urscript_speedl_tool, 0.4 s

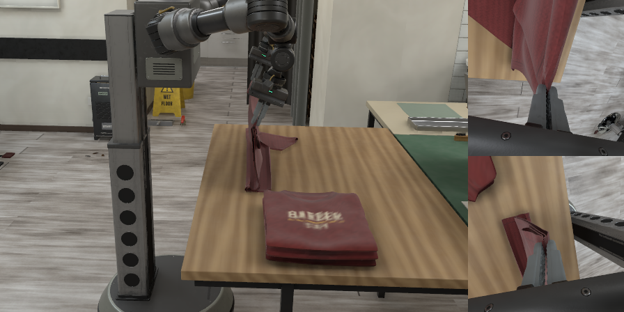R 77 460 1534, -34 94 1, -94 -34 3, 5. L 93 460 2161, -35 94 1, -94 -35 3, 3. Base. Camera 695, 1 35 94, 100 -2 0

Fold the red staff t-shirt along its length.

speedl(in_tool([0.000, 0.066, -0.023, -0.04, 0.01, 0.00]), a=5) # right
rq_move(255) # right
speedl(in_tool([0.001, 0.067, -0.023, -0.03, -0.01, 0.00]), a=5) # left
rq_move(255) # left
set_base([0.000, 0.000, 0.000])
